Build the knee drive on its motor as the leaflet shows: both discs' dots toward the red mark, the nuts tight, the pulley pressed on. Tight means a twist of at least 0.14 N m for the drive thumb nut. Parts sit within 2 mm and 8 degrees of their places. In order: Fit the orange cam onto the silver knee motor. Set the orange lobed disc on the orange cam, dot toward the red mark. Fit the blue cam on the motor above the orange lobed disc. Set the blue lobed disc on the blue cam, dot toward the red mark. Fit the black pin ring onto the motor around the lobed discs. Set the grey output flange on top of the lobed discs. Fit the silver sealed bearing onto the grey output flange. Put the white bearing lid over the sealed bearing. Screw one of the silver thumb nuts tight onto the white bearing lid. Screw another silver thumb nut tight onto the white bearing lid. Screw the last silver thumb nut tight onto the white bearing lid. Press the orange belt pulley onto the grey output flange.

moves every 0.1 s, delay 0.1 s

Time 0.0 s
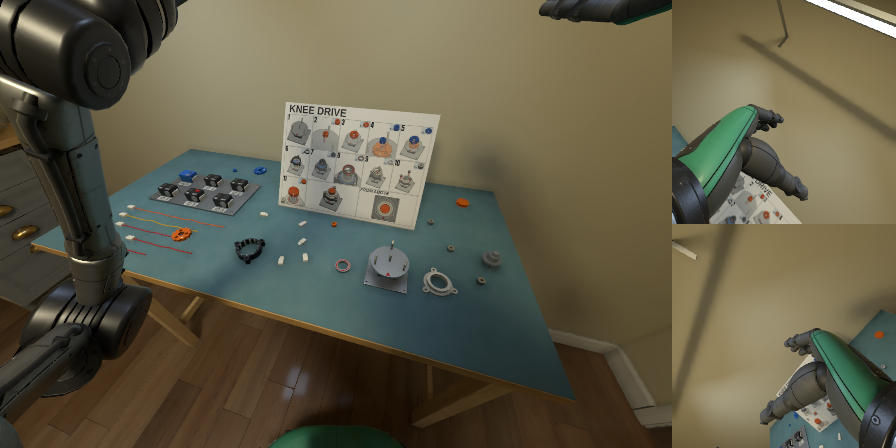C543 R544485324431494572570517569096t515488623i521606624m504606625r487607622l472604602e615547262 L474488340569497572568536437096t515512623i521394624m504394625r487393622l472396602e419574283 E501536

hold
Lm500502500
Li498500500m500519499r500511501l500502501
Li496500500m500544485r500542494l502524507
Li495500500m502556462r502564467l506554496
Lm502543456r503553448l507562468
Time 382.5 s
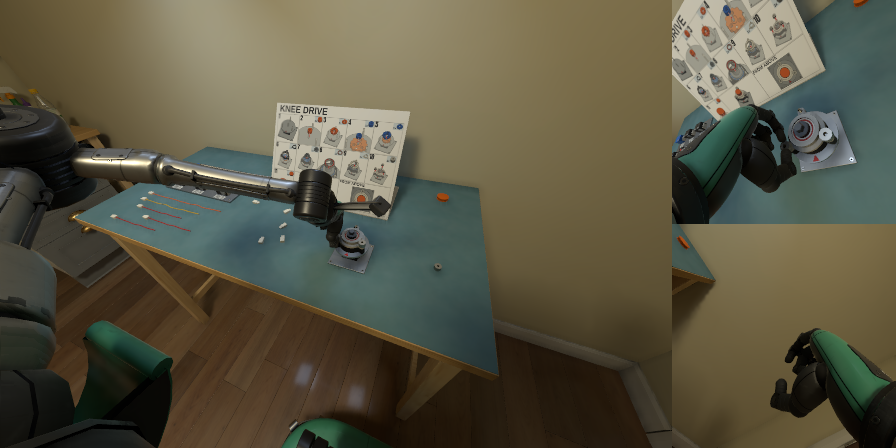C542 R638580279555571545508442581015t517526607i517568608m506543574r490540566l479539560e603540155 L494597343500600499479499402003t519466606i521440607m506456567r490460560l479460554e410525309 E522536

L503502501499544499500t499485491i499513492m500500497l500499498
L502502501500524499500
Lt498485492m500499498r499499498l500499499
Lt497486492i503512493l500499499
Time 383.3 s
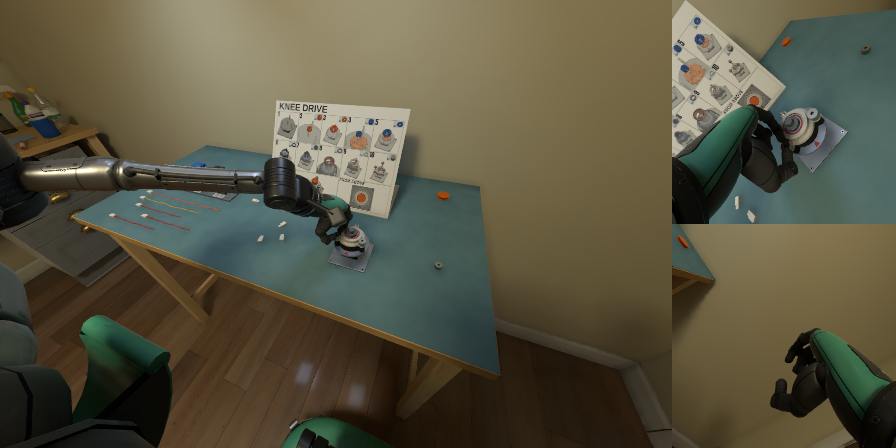C543 R638579278555571545508442581015t517526607i517568608m506543574r490540566l479539560e602539154 L494596343500600501435501424004t521467606i519440607m506455563r490458556l478458551e399526301 E522536

Lt496487493
L502500499499501500500t497490495i500508495
L503501499499502500500t499497499i500503499
L503502499499499500500t501501500i501500500
L501504499499480500500t502502500i501498500
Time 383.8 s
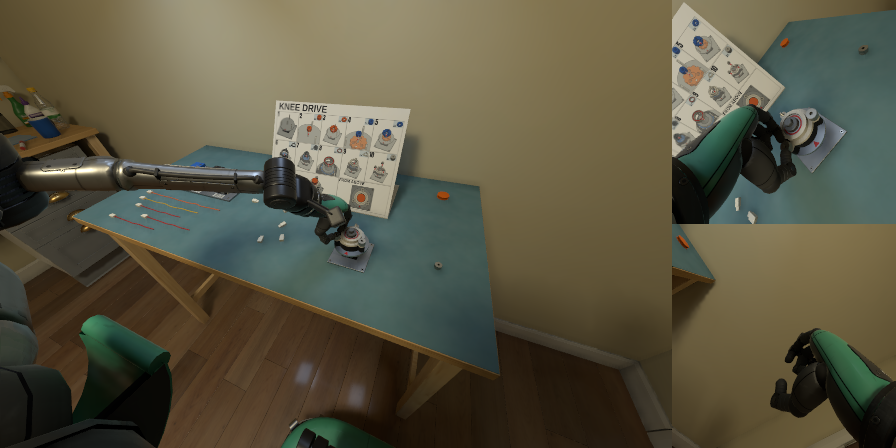C543 R638579278555571545508442581015t517526607i517568608m506543574r490540566l479539560e602539154 L494596343500600501434501425004t519467606i518440607m506455563r490457556l478458551e399526301 E522536

L501505499499462500500t502502500
L501505498500454500500e528495521
L500503499500453500500t501501500i500498501e536492523
L500500499500453500500
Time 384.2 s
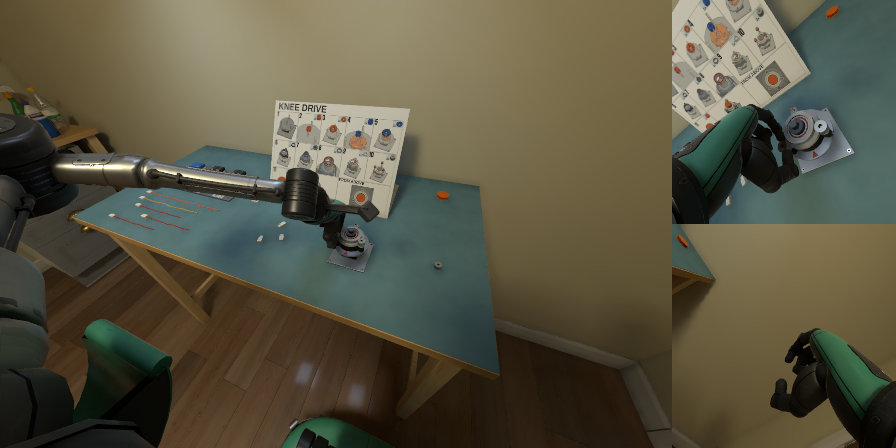C543 R638579278554571545508442581015t517526607i517568608m506543574r490540566l479539560e602539154 L494597342500600500480500402007t521469605i519438607m506455563r490457556l478458551e405525306 E522536

L499499499500453500500
L500499498500453501500e544499519
L500500498500458501500t496499501i498503500m500501511r500502510l501503509
L501500498501474501500t496500501i499504501
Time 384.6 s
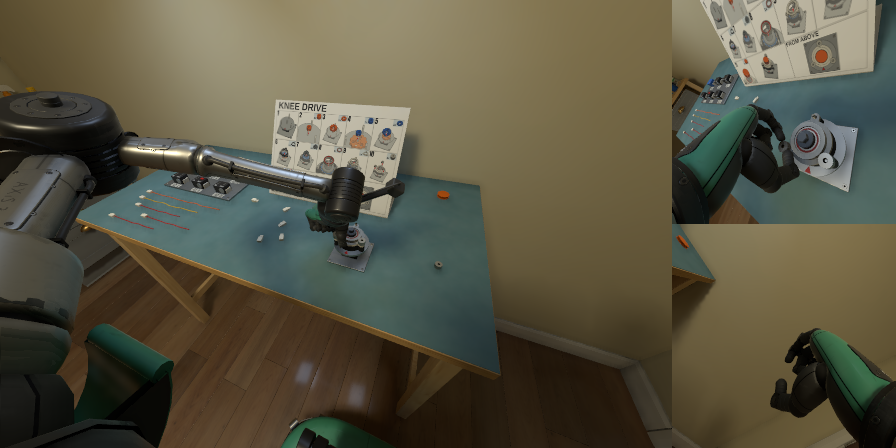C543 R638578278555571545508442581015t517526607i517568608m506543574r490540566l479539560e602539154 L494596342501600499544499410008t521469605i519437607m506455563r490457556l478458551e421524314 E522536

L500499499i499504501
Lt499499500i500500499
L499500499499499500500t501490496i502509495m500500499r500500499l500499499
Lt502481490i504516489m500500497r500500497l500500497
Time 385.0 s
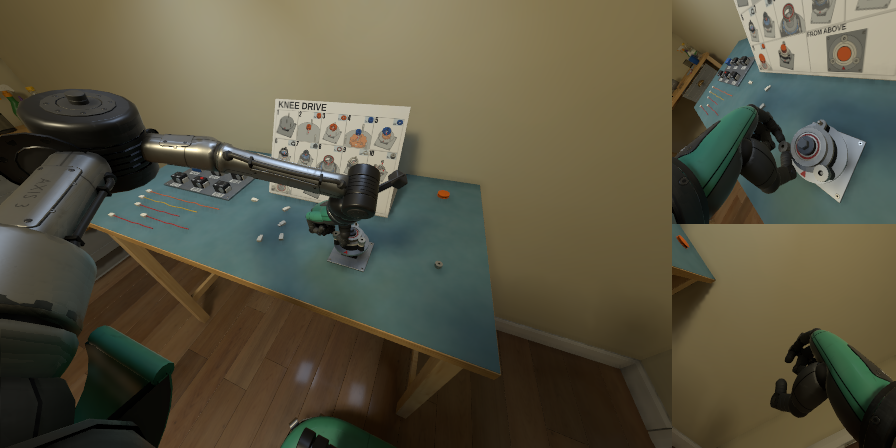C543 R638578278554571545508442581015t517526607i517568608m506543574r490540566l479539560e602539154 L494596341501600500557500418006t518469606i518439608m507457574r490459566l479461560e427524316 E522536

Lt502480489i504518489l501500497
Lm500500497r500500497l501500497
L500499500500502500500t503479488i504519488m500500497r500500497
L500500501500512500500m500500497l500500497
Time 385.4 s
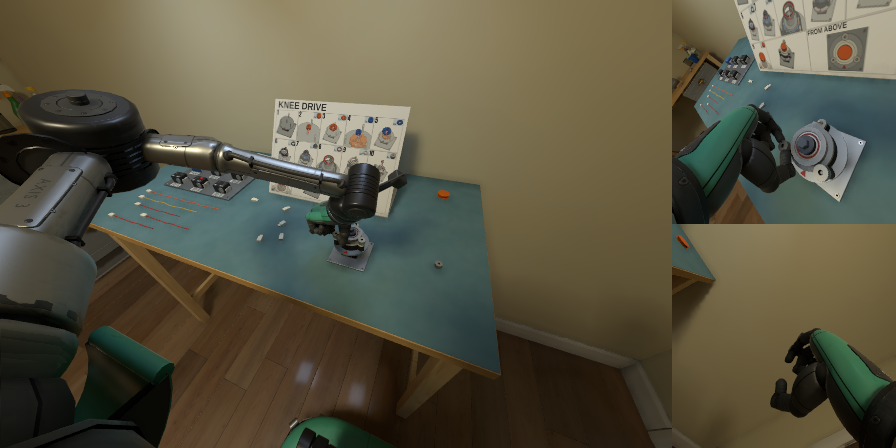C543 R638578278554571545508442581015t517526607i517568608m506543574r490540566l479539560e602539154 L494596341501600500558499418003t518467606i518440607m507457570r490459562l479461556e427524316 E522536

L500500501500521500500t503479487i505520487m500500497r500500497l500500498
L500500501500526500500t502477486i505521486m500500497l500500498e481497492
L501500502500527500500m500500497r500499497l500499498
L502501502500527500500t500478485m500500497
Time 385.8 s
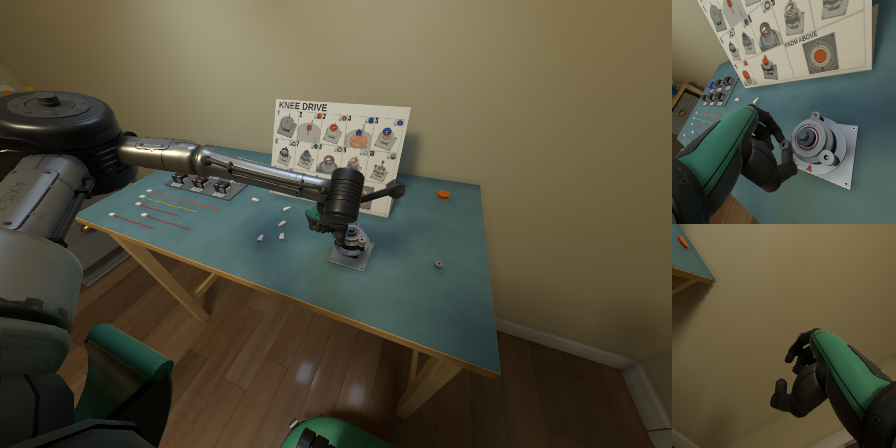C543 R638578278554571545508442581015t517526607i517568608m506543574r490540566l479539560e602539154 L494596342500600500535500406003t521466606i518440608m507456567r490460559l479461554e421524314 E522536

L501501502500527500500i505522485
L501501502499527500500m500499498r499499498l500499499e478502488
L502501502499527500500
L502501502500527500500
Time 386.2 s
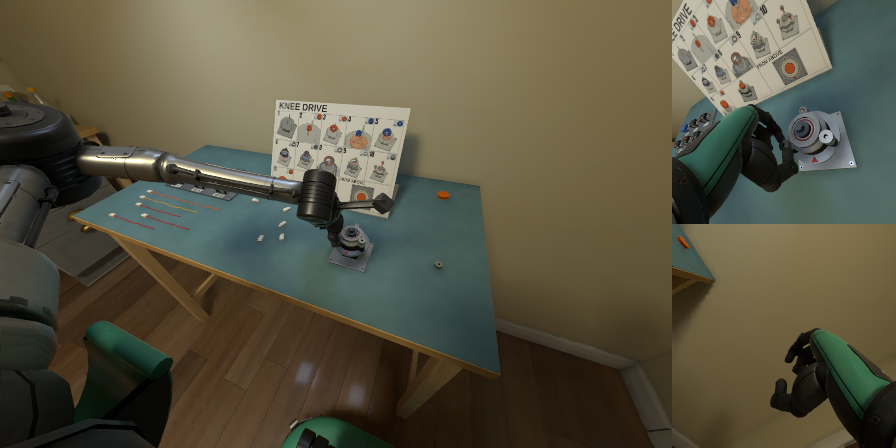C543 R638579278555571545508442581015t517526607i517568608m506543574r490540566l479539560e602539154 L494597342500600500493500400003t522466607i518440608m507456563r490458557l478460552e411525310 E522536

L503501501500525499500r500499499l500499499
L503501501500516499500
hold
hold
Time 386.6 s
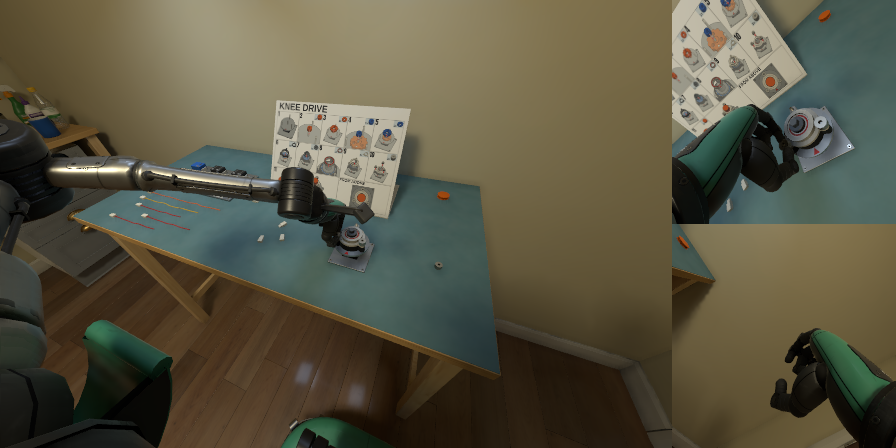C543 R638579278555571545508442581015t517526607i517568608m506543574r490540566l479539560e603539154 L494597342501600500465500406003t523466606i518440608m507455563r490457556l478458551e404526305 E522536

Lt498479487i505521485
L503501501500498500500t497489494i502511494e505495503
L503500502500495500500t500501500i500501500e507495504
L503501502500495501500i500499500
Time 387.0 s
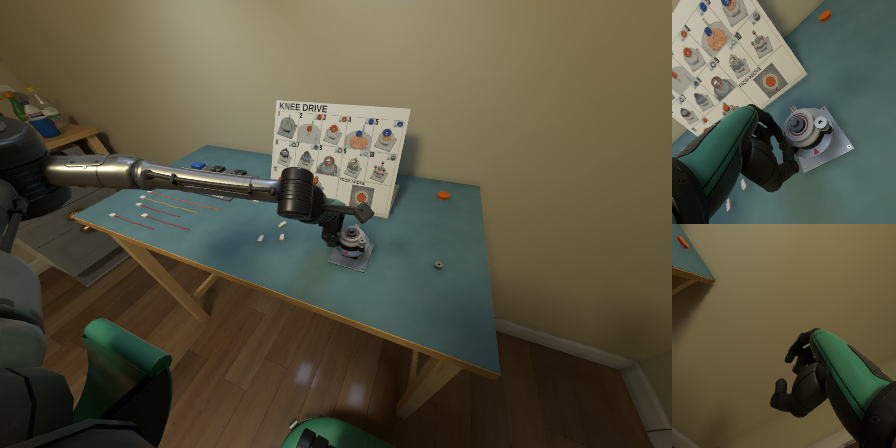C543 R638579278555571545508442581015t517526607i517568608m506543574r490540566l479539560e603539154 L494597343501600500466500406003t523466606i518440608m507455563r490457556l478458551e404526305 E522536

L502501501500497501500t501501500i500498500
Lt501501500i500497500
L500500501500499500500t500503500i499497500
Lt500503501
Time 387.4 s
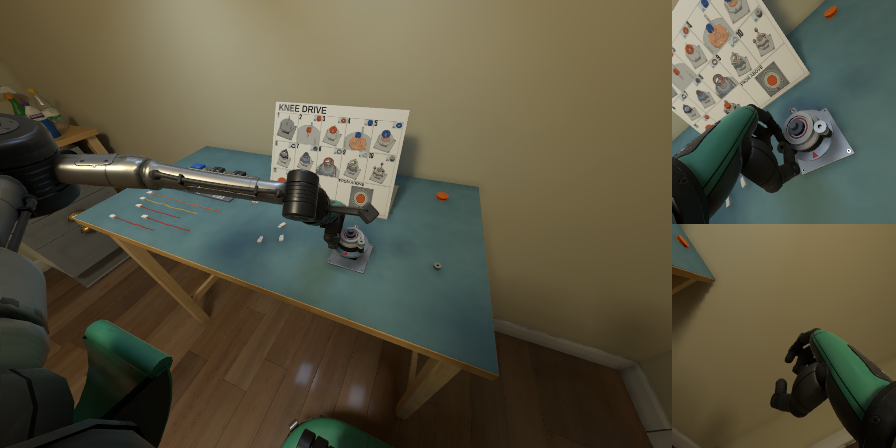C542 R638580278554571545508442581015t517526607i517568608m506543574r490540566l479539560e602539154 L494597343500600500471500404007t523468607i518438609m507455563r490457556l478458551e405526307 E522536

L500500500t500503500
Lt500501499i500499500
Lt498499499m500501503r500501502l500501501
L500500500500497500500m500501504
L498499499500483500500t496498500i500500499m500500506r500502506l501502505
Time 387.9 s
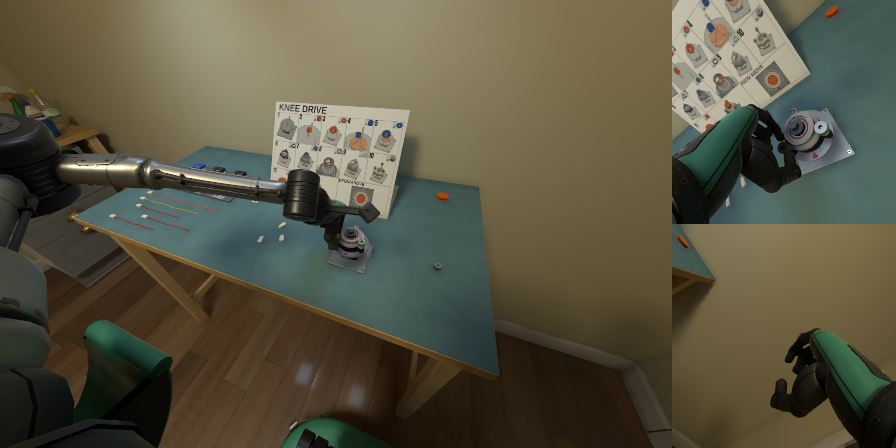C542 R638580278554571545508442581015t517526607i517568608m506543574r490540566l479539560e602539154 L494597343500600500472500404010t522471606i517436609m507456564r490458556l478459551e406526307 E522536

L497499498500467500500m500500505
L499499498500459500500l501501504e535495519
L500499498501457500500r500500502
L500499499501457501500m500500501r500500502l500500502
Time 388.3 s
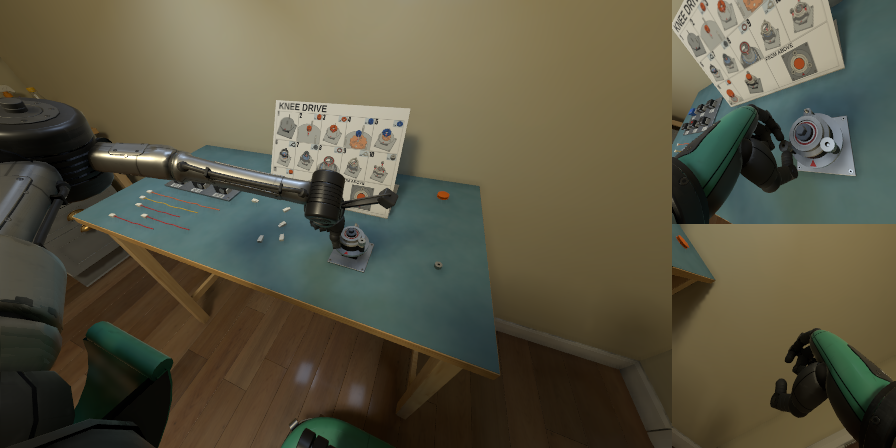C543 R638578278554571545508442581015t517526607i517568608m506543574r490540566l479539560e602538154 L494596342501600499518499402008t519469606i518436608m507456570r490460562l479461556e414523311 E522536

L500498499500460501500t498501500i500503500m500500504r500500504l500500504e537501513
L500499499500474501500i501505500
L500499499t499500500
Li501505500
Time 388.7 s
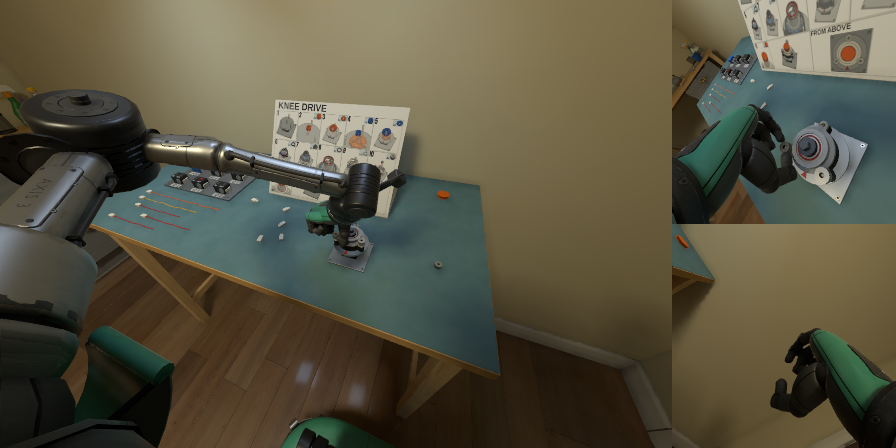C543 R638579278554571545508442581015t517526607i517568608m506543574r490540566l479539560e602539154 L493596342500600500560500420008t517470606i518439608m507457574r490460566l478461560e427524316 E522536

Li500505500
Lt500495498i500504498l501500499
Lt501486493i502511492m500500497r500500498l501500498
Lt502478488i504518486r500500497l501500497
Lt503477487i505520485m500500497
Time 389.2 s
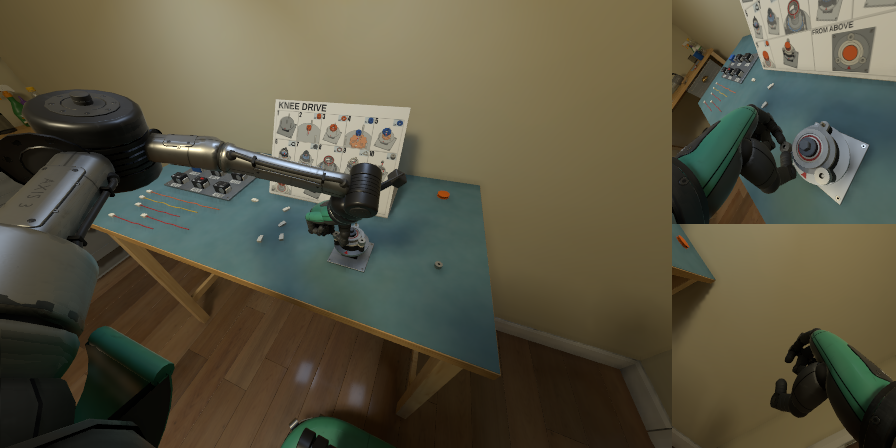C543 R638579278554571545508442581015t517526607i517568608m506543574r490540566l479539560e602539154 L493596342500600500560500420005t517469606i518442608m507456574r490460566l479461560e428524316 E522536

Lt503476486i505522484m500500497r500500497l501500497
L500500500500501499500m500500497r500500497
L500500501500510499500m500500497l500500498
L500501501500520500500m500500497r500500497l500500498
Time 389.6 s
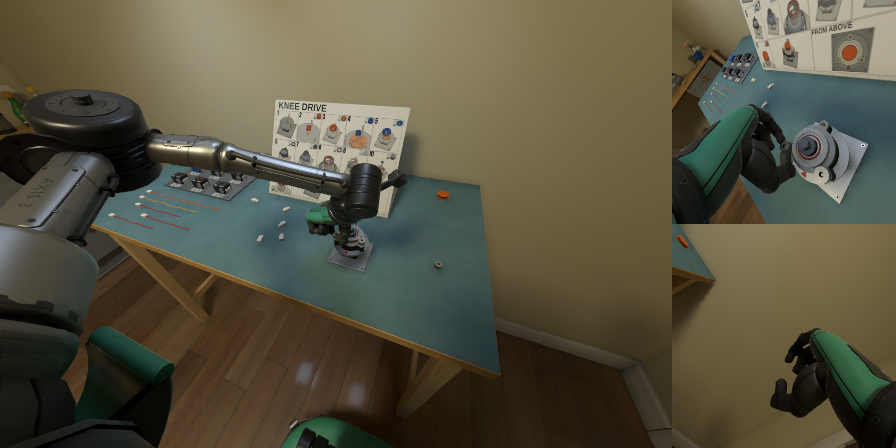C543 R638579278554571545508442581015t517526607i517568608m506543574r490540566l479539560e602539154 L493596342500600500560500420003t518467606i518441608m507456569r490460562l479461556e428524316 E522536

L500501501500524500500
L500501502499525500500m500500497r500499497l500499498e479496491
L501501502499526500500
L502501502500526500500m500500497r500499498l500499498
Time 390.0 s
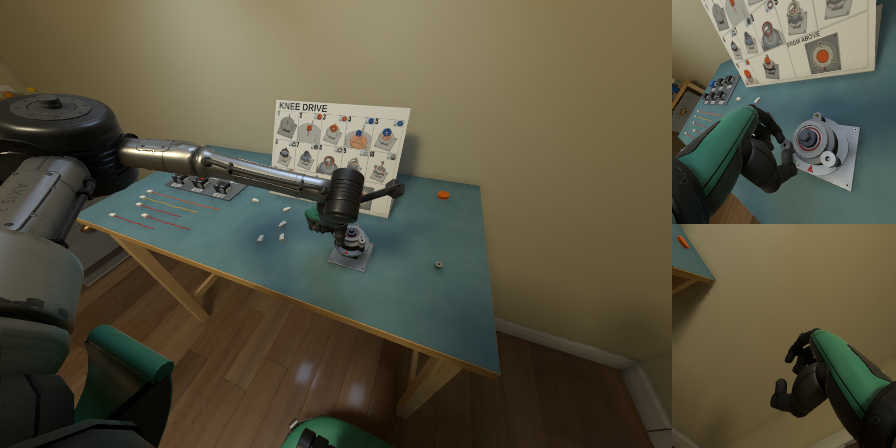C542 R638579278554571545508442581015t517526607i517568608m506543574r490540566l479539560e602539154 L493597342500600500532500405003t520467607i518441608m507456566r490460559l479460554e420524314 E522536

L503501502500526500500
L504501501499526500500
L505501501499526500500t499478485i505523483m500499499r499499499l500499499
L505501501499524500500
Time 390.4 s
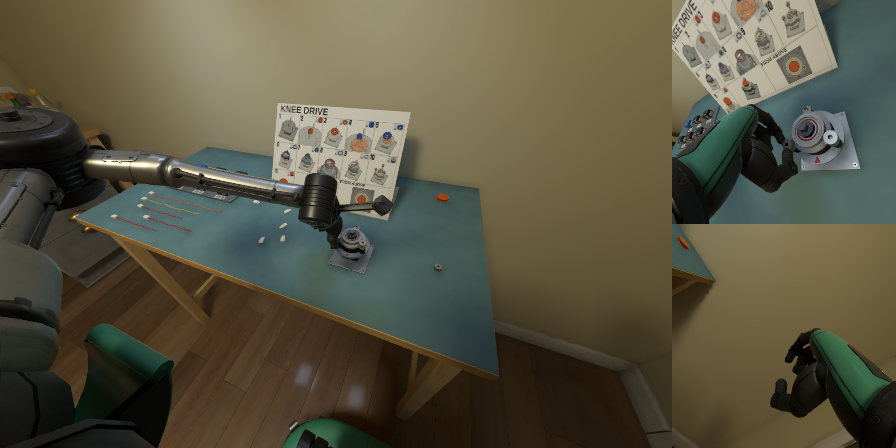C542 R638580279555571545508442581015t517526607i517568608m506543574r490540566l479539560e603540155 L493598343500600500496500400002t521466607i518442608m507456563r490459557l479459552e411526310 E522536

L506501500500516500500
Li505521484r500498499
Lt500477484
hold
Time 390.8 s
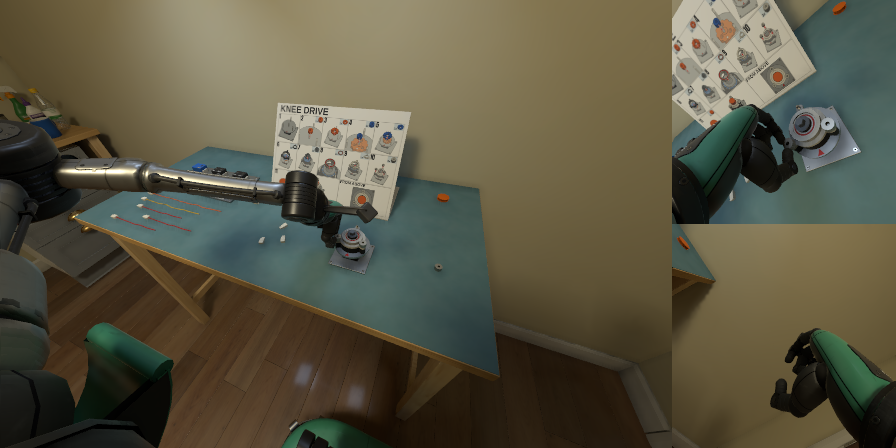C542 R638580279555571545508442581015t517526607i517568608m506543574r490540566l479539560e603540155 L493598344500600501474501403002t521466607i518443608m507455563r490458556l478458551e406527306 E522536

Lt499482489i504517489
L509501498499498500500t499494497i501506497r500501500
L511501497499496500500t500501500i500499500
L512501497500496500500t500502500
L510501497500498500500t501502500i500498500
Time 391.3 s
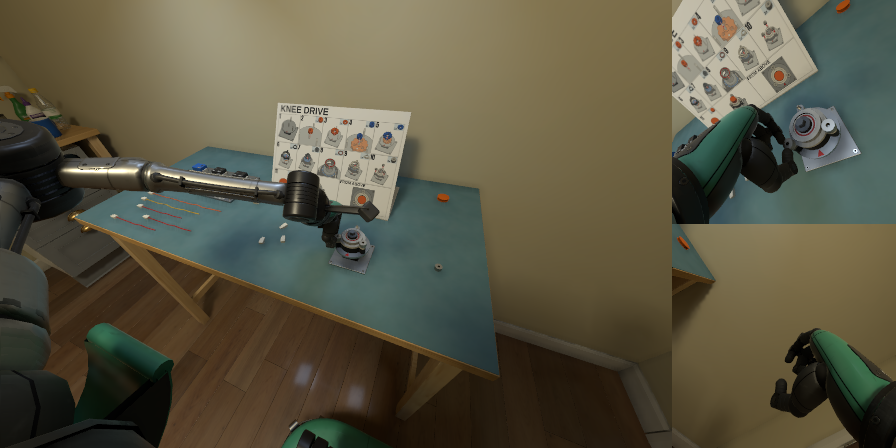C542 R638580279555571545508442581015t517526607i517568608m506543574r490540566l479539560e604540155 L494598343500600500478500403003t521467607i518442608m507455563r490457556l478458551e407527307 E522536

Lt501502499i500499499e505496503
L500500499t500504500i500495499m500500502r500500501l500501501
Lt498503500m500501506r500501502
Lt497501500i499495500r500502506l501502505
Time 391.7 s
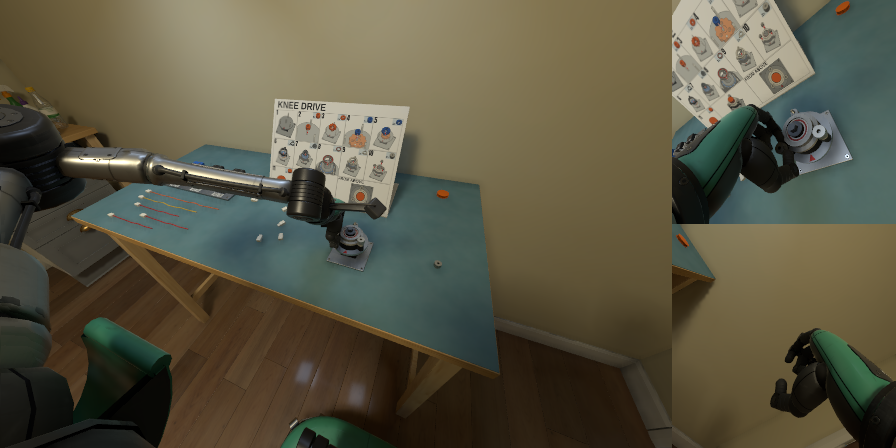C543 R638578278554571545508442581015t517526607i517568608m506543574r490540566l479539560e602539154 L495596342500600500479500402008t521470607i518439608m507455563r490458556l478459551e407524308 E522536

Lm500500506r500501504l501501504
Lm499500506l501502504
L500500500500497500500t499499500m499500506r500500505l500501505
L497500501500484500500t499496499i500503499m500500503l500500503
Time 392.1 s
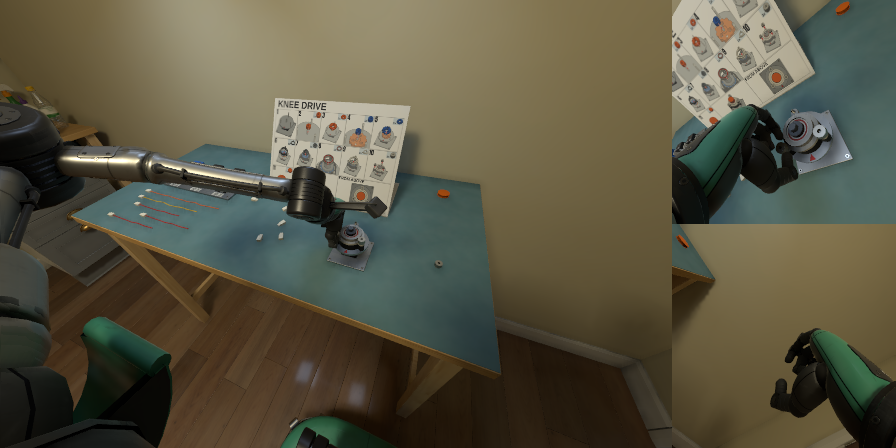C543 R638578278554571545508442581015t517526607i517568608m506543574r490540566l479539560e602539154 L495596342500600500479500402011t518471607i517434608m507456571r490459561l479461556e407524308 E522536

L495499501500469500500t500492497i501508497m500500498r500500501l500499500
L496499500500462501500t501488494i502512494r500500497l501499497
L499499499500461501500t501488494i502511494m500500497r500500497e536497516
L500499500501461500500t499503501i499497502m500500502r500500502l500500502
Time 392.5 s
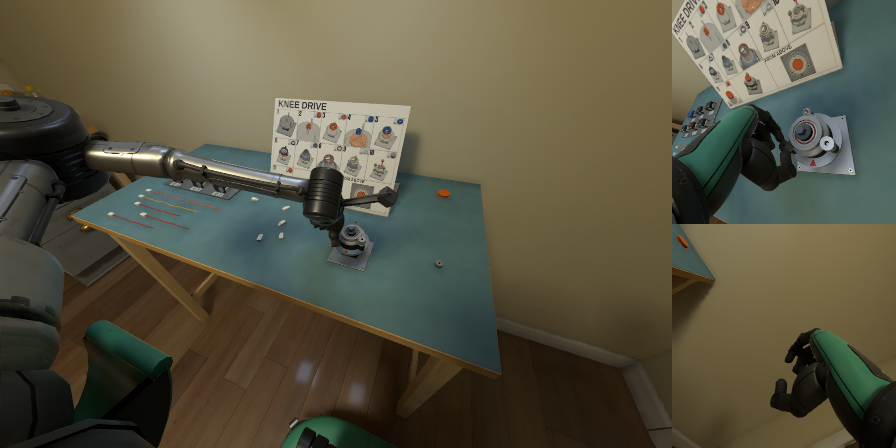C543 R638578278555571545508442581015t517526607i517568608m506543574r490540566l479539560e602539154 L494596342501600500509499400005t518467606i518438606m506456572r490459564l478461558e415524312 E522536

L500498500501463500500t501501500i500501501m500500503
L500499500500476501500t503491495i502509497m500500501r500500501l500500501
Lt504481489i504518490m500500497r500500497l501500497
Lt503478488i504518488r500500497l501499497
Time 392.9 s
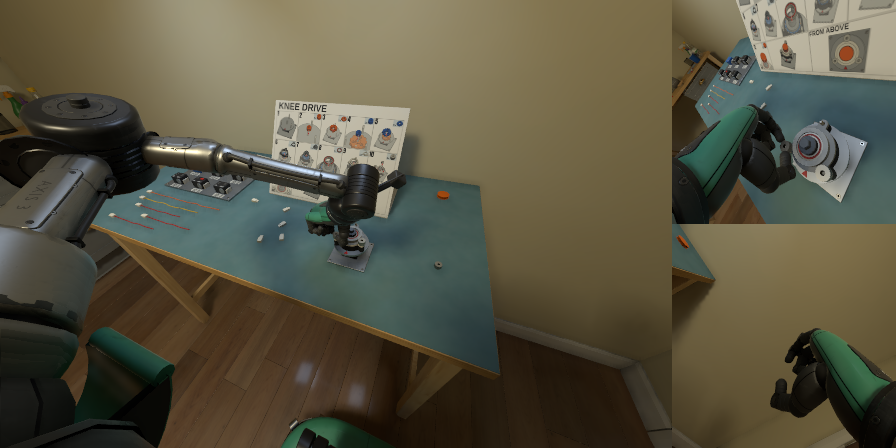C543 R638579278554571545508442581015t517526607i517568608m506543574r490540566l479539560e602539154 L493596342500600500560500420004t517468606i519440606m506457573r490459565l478461559e427525316 E522536

Lt503478487i504520487m500500497r500500497
Lt504477487m500500497r500500497l500499498
L500500501500501500500t504477486m500500497l500500498
L500500501500510500500i505521486m500500497r500500497l500500498e491495497
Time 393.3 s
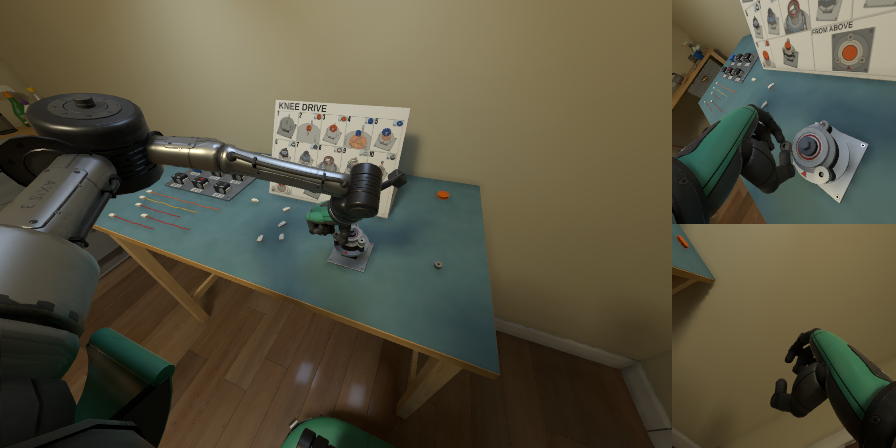C543 R638579278554571545508442581015t517526607i517568608m506543574r490540566l479539560e602539154 L494596342500600500561500420003t517467606i518441607m506456569r490459561l479460555e428525317 E522536

L499501502500520500500m500500497r500499497l500499498
L500501502500524500500
L500501502499525500500m500499497l500499498
L501502502499526500500t501477485r499499499
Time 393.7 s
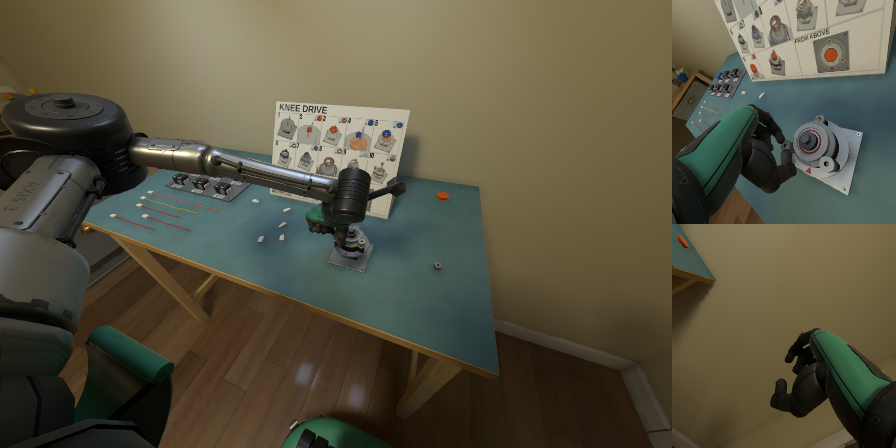C542 R638579278555571545508442581015t517526607i517568608m506543574r490540566l479539560e602539155 L493597342500600500541500409003t520467606i518441608m506456565r490459557l478459552e423524315 E522536

L502502502500526500500e477499490
L503502502500526499500
L504502502499526500500
L504502502499527500500
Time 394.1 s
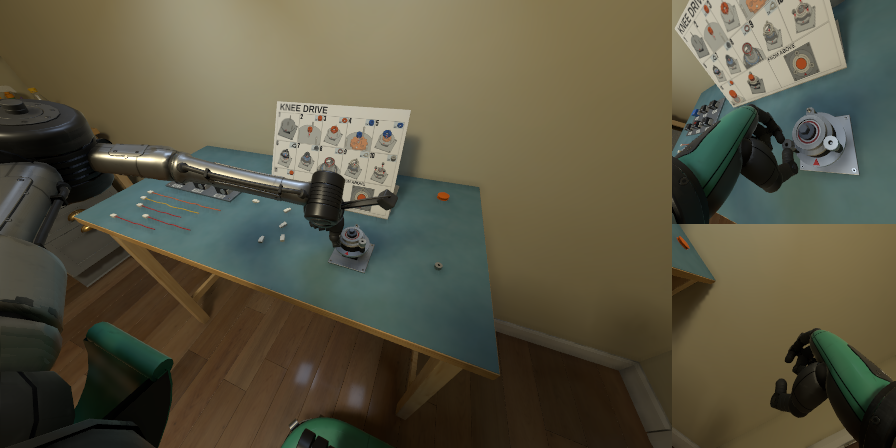C542 R638579278555571545508442581015t517526607i517568608m506543574r490540566l479539560e603539155 L493597343500600500506500400003t522466606i518441608m506455563r490458557l478458551e413525311 E522536

L505502501499525500500
L505502500500516500500
L506502500500507500500t497478485i505520485r500499499
hold
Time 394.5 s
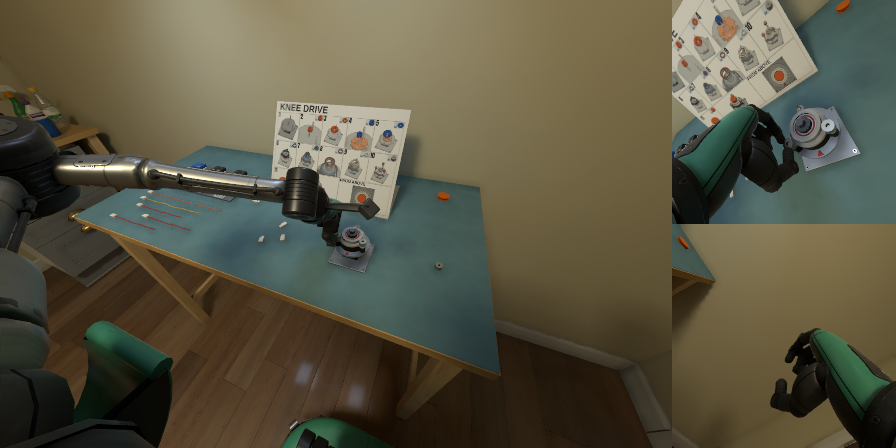C542 R638579278555571545508442581015t517526607i517568608m506543574r490540566l479539560e603539155 L493596343500600500476500403003t523466606i518441607m506455563r490458557l478458551e406526306 E522536

Lt499478485i505520486
Lt499482490i504516490
L509502499500499500500t499494497i501506497
L510502498500496500500t500501500i500499500
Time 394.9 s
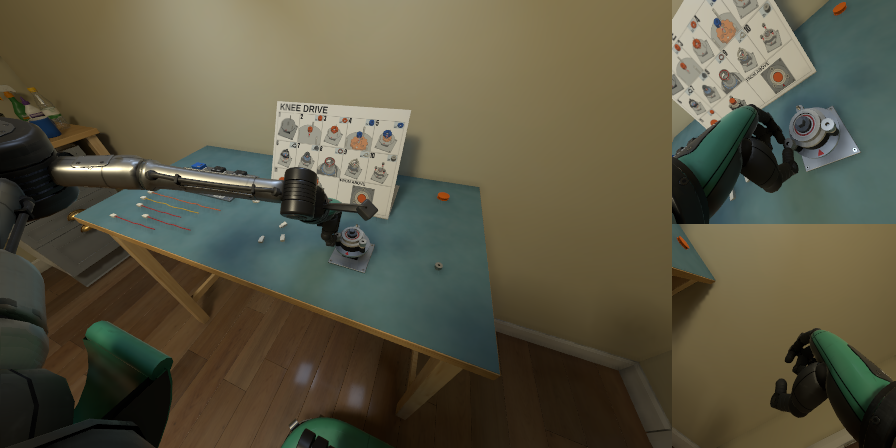C542 R638579278555571545508442581015t517526607i517568608m506543574r490540566l479539560e603539155 L493596343500600500475500403003t522466606i518441607m506455563r490457556l478458551e405526306 E522536

L511502498499496500500e510495507
Lt502502500i500498500
L504501500500499501500t501503500i500499499
Lt501504501i500497500
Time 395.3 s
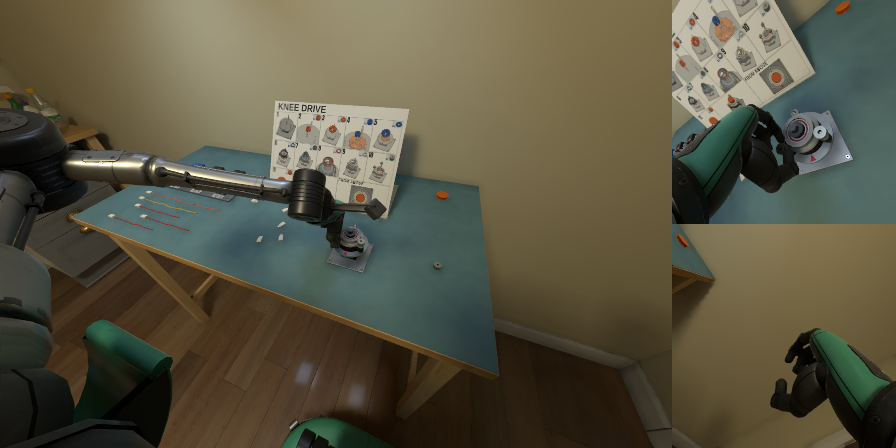C543 R638580278554571545508442581015t517526607i517568608m506543574r490540566l479539560e602539154 L495597342500600500480500402005t523468606i518440608m506455563r490457556l478458551e407525308 E522536

Lt500502500i499496500
hold
hold
Lt498500500m500501504r500502504l500501503
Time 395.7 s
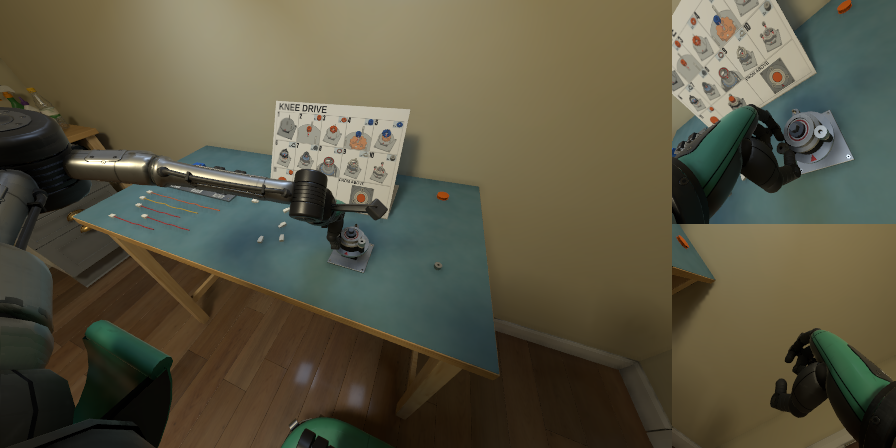C542 R638579278554571545508442581015t517526607i517568608m506543574r490540566l479539560e602539154 L495597342500600500480500402010t523471606i518436607m506455563r490457556l478458551e408525308 E522536

L499499499500497500500t498499500i500501500
L496499499500484500500r500501502
L495499500500470500500t498499500m500500503r500500502l501501502
L497500500500463500500t498500500m500500505r500500503l501502503e529495515
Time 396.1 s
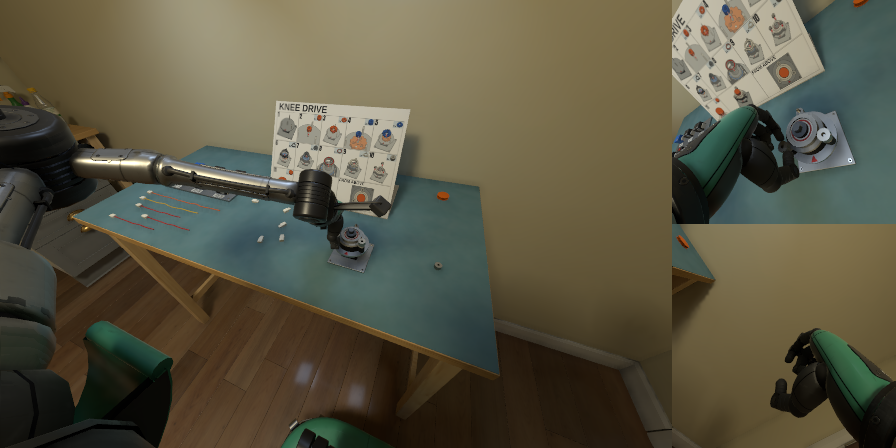C542 R638579278555571545508442581015t517526607i517568608m506543574r490540566l479539560e602539154 L494597342500600500489500401008t521470606i518437607m506456567r490459559l478459554e410525309 E522536

L499499499501461500500t498500500m500500506r500500504
L500499499501461501500t498500500m500500504l501501502
L500500498500464501500i500502501m500500503r500501504l500500503
L500499499500477501500i501504501e521500507
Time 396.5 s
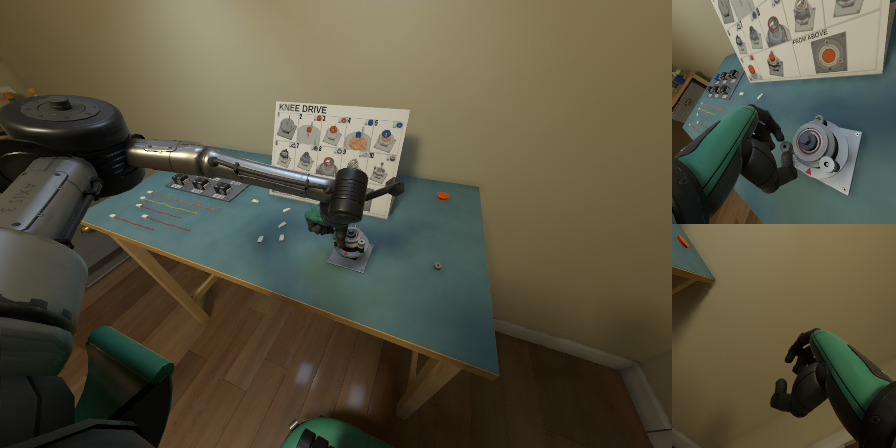C542 R638580278554571545508442581015t517526607i517568608m506543574r490540566l479539560e602539154 L493597342500600500549500413008t518470607i518437607m506457573r490459563l479461557e422525315 E522536

L500499500500491500500i501505500
L500500500i501506500r500500501
Li501506500
Lt500494498i500504497
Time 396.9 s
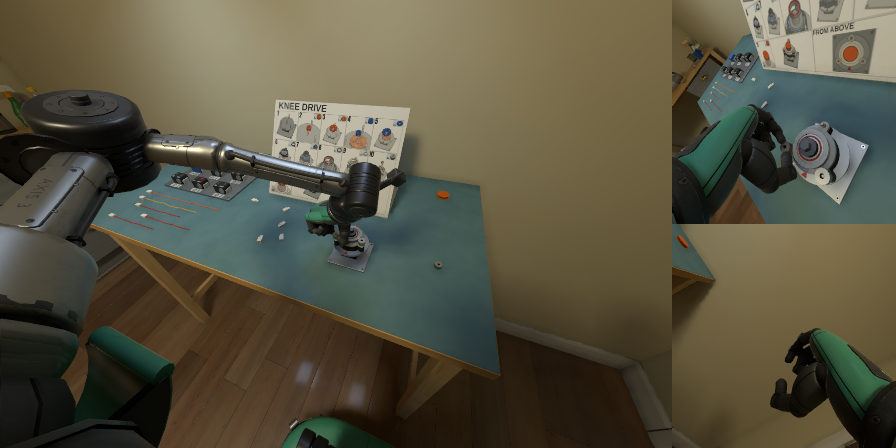C543 R638579278554571545508442581015t517526607i517568608m506543574r490540566l479539560e602539154 L493596342501600500561500421006t518470607i519441609m506457574r490460566l478461559e427524316 E522536

Lt501485493i502512491m500500498r500500497l501499498
Lt503477487i504519485m500500497
Lt503477486i505521485m500500497r500500497l501499497
Lt503476486i505522484m500500497r500500497l501500498
L500500500500502500500t503476485m500500497r500500497l501500498
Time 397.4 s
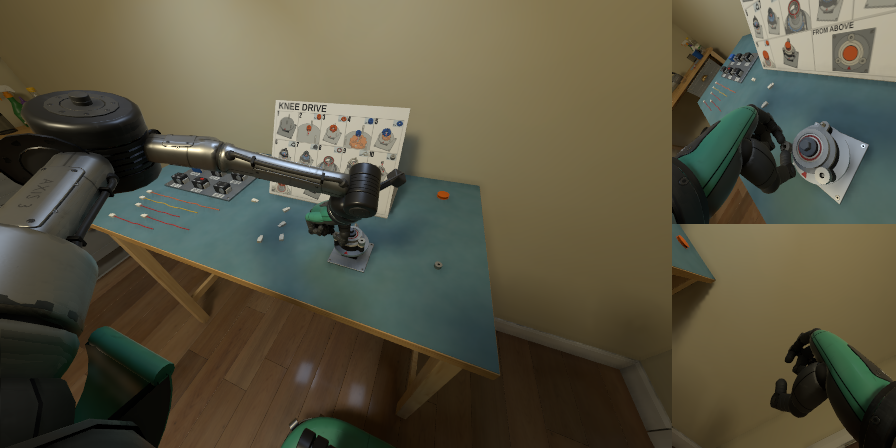C543 R638579278554571545508442581015t517526607i517568608m506543574r490540566l479539560e602539154 L493596342500600500561500420003t518468606i518442608m507457571r490460563l479460557e428524316 E522536

L500500500500510500500i505523483m500500497r500500497l500500498
L500500501500519500500m500500497r500500497l500500498
L500501501500524500500
L500501502500525500500m500500497r500499497l500499498
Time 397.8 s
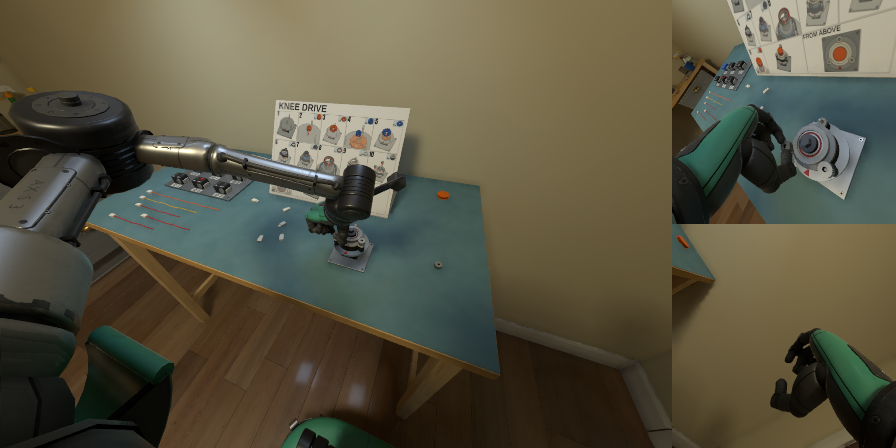C543 R638579278554571545508442581015t517526607i517568608m506543574r490540566l479539560e602539154 L493596342500600500549500413003t519467607i518441609m507457568r490460560l479460554e424524316 E522536

L501501502500526500500e480499491
L501501502500526500500
L502501502499526500500m500499498r500499499l500499498
L503501502499526500500
